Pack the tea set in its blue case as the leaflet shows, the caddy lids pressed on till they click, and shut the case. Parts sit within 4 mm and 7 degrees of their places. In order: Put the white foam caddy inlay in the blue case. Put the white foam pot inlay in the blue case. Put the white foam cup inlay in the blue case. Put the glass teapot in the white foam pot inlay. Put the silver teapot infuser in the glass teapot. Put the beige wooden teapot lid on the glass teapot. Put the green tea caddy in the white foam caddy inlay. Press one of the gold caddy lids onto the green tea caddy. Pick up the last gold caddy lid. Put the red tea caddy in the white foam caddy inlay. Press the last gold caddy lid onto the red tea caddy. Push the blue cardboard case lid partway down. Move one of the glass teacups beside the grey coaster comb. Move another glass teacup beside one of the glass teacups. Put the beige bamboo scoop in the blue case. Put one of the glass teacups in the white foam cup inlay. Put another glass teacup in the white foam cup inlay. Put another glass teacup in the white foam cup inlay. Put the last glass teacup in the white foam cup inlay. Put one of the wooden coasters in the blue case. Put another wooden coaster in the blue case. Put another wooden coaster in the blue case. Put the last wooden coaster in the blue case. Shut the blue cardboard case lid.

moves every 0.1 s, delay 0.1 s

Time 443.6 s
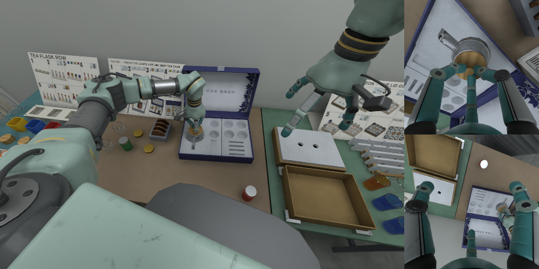C552 R565571316500600500407500537142t500418647i571541647m429541647e618526272 L494648373500600500407500537013t500512647i517490647m491495646e433574340 E522552

Lt500503499i503499499m497498499
Lt500508500i505497500m492496500
Lt500509500i507496500m491495500
Li503498500
Li499500500
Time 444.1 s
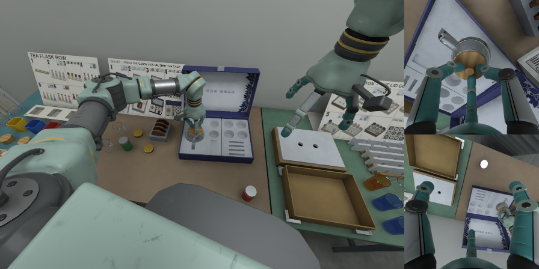C552 R565571316500600500407500537142t500418647i571541647m429541647e618526272 L494648373500600500407500537026t500520647i522487647m485491646e433574340 E522552

Li497502500m498499501
Li497502500
L500498499
L500497499
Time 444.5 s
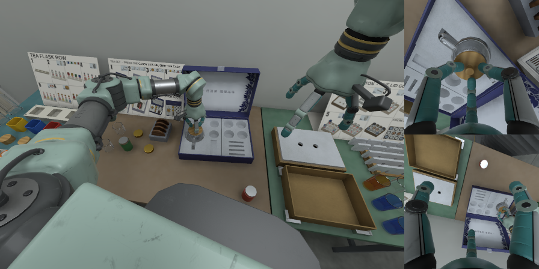C552 R565571316500600500407500537142t500418647i571541647m429541647e618526272 L494648373500600500407500537030t500523647i521488646m481489647e433574340 E522552

hold
hold
hold
L500487498t500502500i502499500m498499500
L498475498t500511500i509495500m490494500
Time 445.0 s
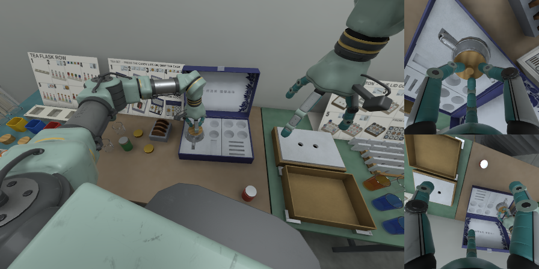C552 R565571316500600500407500537142t500418647i571541647m429541647e618526272 L494647373500600500407500537030t500523647i520489646m480489647e433574340 E522552

L486467496t500519500i516491500m483490500
L471468494t500519500i517490500m483490500
L457478492
L449488491
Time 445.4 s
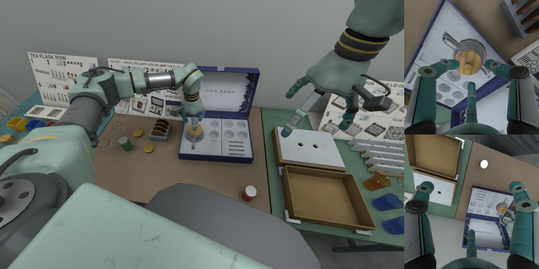C552 R565571316500600500407500537142t500418647i571541647m429541647e618526272 L490639372500600500407500537062t500540647i533481647m466481647e428569339 E522552

L445496489
L443499489
L443500489
L443499490
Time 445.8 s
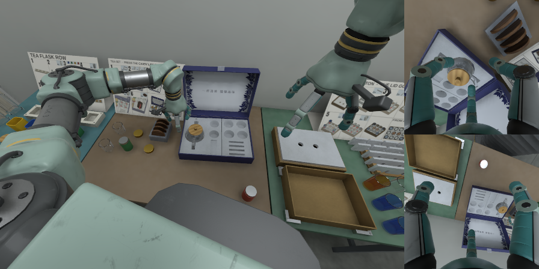C552 R565571316500600500407500537142t500418647i571541647m429541647e619526272 L473636369500600500407500537074t500545647i539478646m461478647e412567334 E522552

L443499490
L443499489
L442500488
L442499488
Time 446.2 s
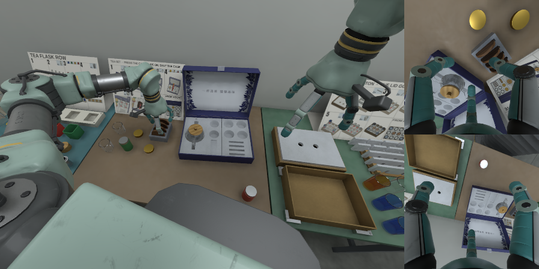C552 R565571316500600500407500537142t500418647i571541647m429541647e619526272 L454637366500600500407500537074t500545647i539478646m461478647e398565325 E522552

L442499489
L442499489
L442499489
L443499489
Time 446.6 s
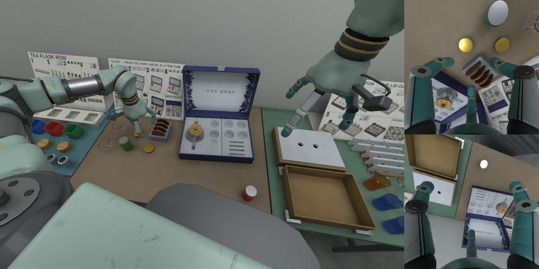C552 R565571316500600500407500537142t500418647i571541647m429541647e619526272 L434637363500600500407500537074t500545647i539477646m461478647e386562314 E522552

L444502489
L447507490
L459517492
L474527495
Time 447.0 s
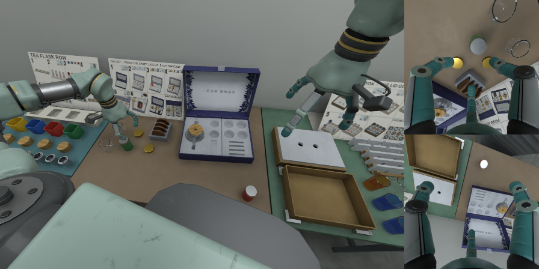C552 R565571316500600500407500537142t500418647i571541647m429541647e619526272 L415638360500600500407500537074t500545647i539477646m461478647e377558304 E522552

L488529497
L496525498
L499515498
hold
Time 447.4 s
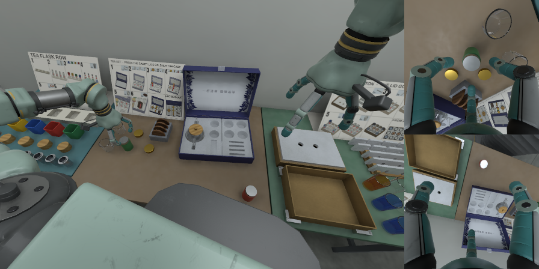C552 R566571316500600500407500537142t500418647i571541647m429541647e619526272 L408647359500600500407500537074t500545647i539477646m461478647e377560302 E522552

hold
hold
hold
L501498499
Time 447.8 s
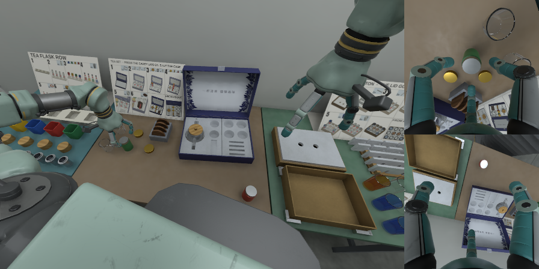C552 R566571316500600500407500537142t500418647i571541647m429541647e619526272 L408649359500600500407500537074t500545647i539477646m461478647e377560303 E522552

hold
hold
L502498499
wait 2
L501498499
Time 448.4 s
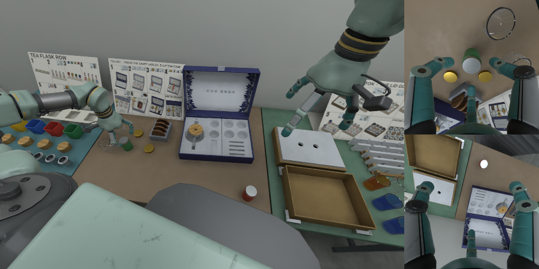C552 R566571316500600500407500537142t500418647i571541647m429541647e619526272 L408649359500600500407500537074t500545647i539477646m461478647e377560303 E522552

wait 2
L500506499
L500514499
L500521499
L500522499
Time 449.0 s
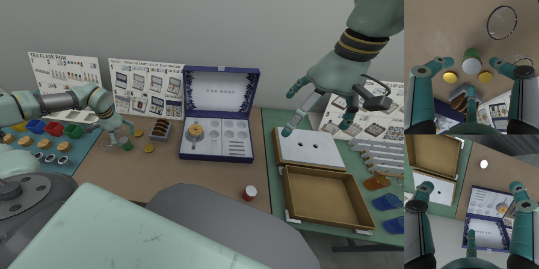C552 R566571316500600500407500537142t500418647i571541647m429541647e619526272 L408651359500600500407500537074t500545647i539477646m461478647e377561303 E522552

L500519499
L500515499
L500508499
hold
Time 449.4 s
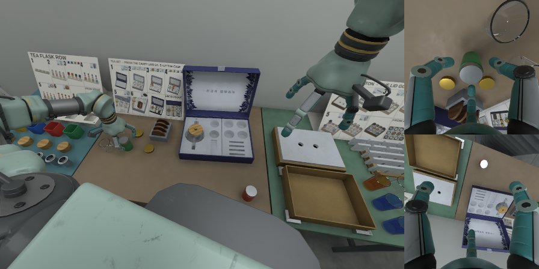C552 R566571316500600500407500537142t500418647i571541647m429541647e619526272 L408658359500600500407500537074t500545647i539477646m461478647e379564305 E522552

hold
hold
Lt500496500i496502500m504502500
Lt500495500
Lt500495500i496502500m505503500
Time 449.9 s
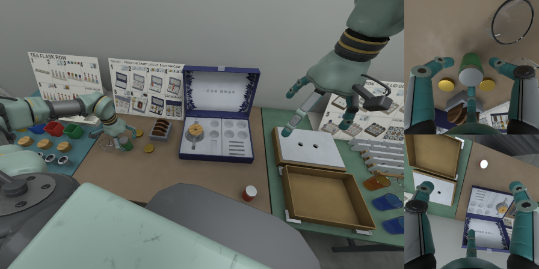C552 R566571316500600500407500537142t500418647i571541647m429541647e619526272 L408660360500600500407500537073t500544647i539478646m462478647e379565305 E522552

Lt500495500i496502500m505503500
Lt500495500i496503500m505503500
Lt500495500i496503500m505503500
Lt500495500i496503500m505503500
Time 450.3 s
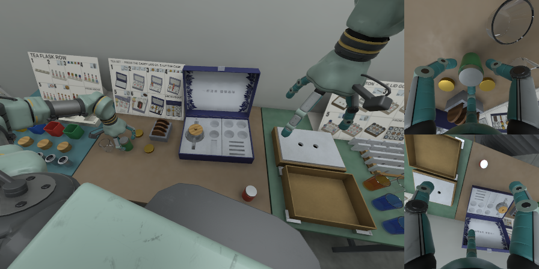C552 R566571316500600500407500537142t500418647i571541647m429541647e619526272 L408660360500600500407500537060t500538647i534480647m468481647e379565305 E522552

Lt500495500i496502500m505503500
Lt500495500i496502500m505503500
Lt500495500i496502500m505503500
Lt500495500i496502500m505503500
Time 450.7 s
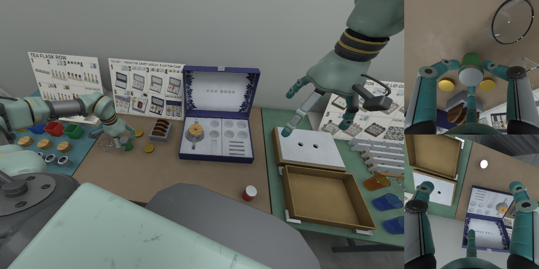C552 R566571316500600500407500537142t500418647i571541647m429541647e619526272 L408660360500600500407500537048t500531647i529483646m473485647e379565305 E522552

Lt500499500i499501500m502501499
Lt500495498i494504498m507504497
Lt500491496i488507495m513507494
Lt500488495i485508494m515509493
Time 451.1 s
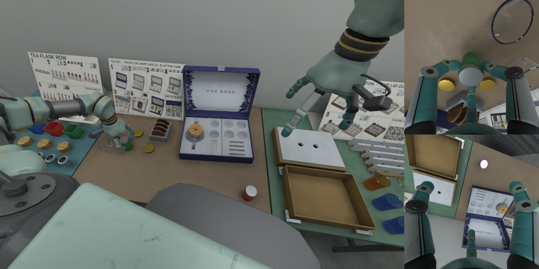C552 R565571316500600500407500537142t500418647i571541647m429541647e619526272 L408660360500600500407500537044t500529647i528484647m475485647e379565305 E522552

Lt500489496m514509494
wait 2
L501487499
L501475499
L501460499
